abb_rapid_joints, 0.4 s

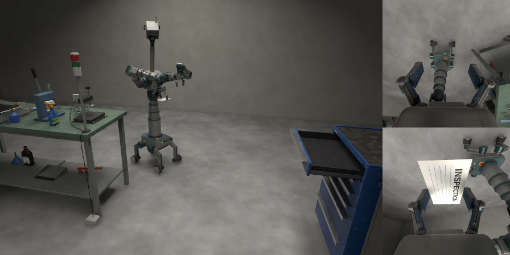R joints -33 131 31 89 139 -72 105, 510 -340 162, 0 30 -95, -100 0 0, 75. L joints 104 2 -66 73 92 -115 74, 484 -53 236, 0 0 -100, 0 -100 0, 96. Torso joints 305. Base. Camera 2226 -2130 776, -57 74 -35, 79 61 1
T_ROB_R: MoveAbsJ [-33.4,131.0,30.8,88.9,139.3,-72.4,104.9], vmax, fine, tool0;
T_ROB_R: g_MoveTo 75.0;
T_ROB_L: MoveAbsJ [103.6,1.8,-66.5,73.4,92.3,-115.4,74.0], vmax, fine, tool0;
T_ROB_L: g_MoveTo 96.0;
Set_torso [305.3];
Set_base [0.0,0.0,0.0];

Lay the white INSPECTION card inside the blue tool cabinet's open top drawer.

T_ROB_R: MoveAbsJ [-33.7,131.3,30.9,88.6,139.4,-72.5,104.8], vmax, fine, tool0;
T_ROB_R: g_MoveTo 71.0;
T_ROB_L: MoveAbsJ [103.6,1.8,-66.5,73.1,92.3,-115.3,73.7], vmax, fine, tool0;
Set_base [33.5,-10.3,0.6];
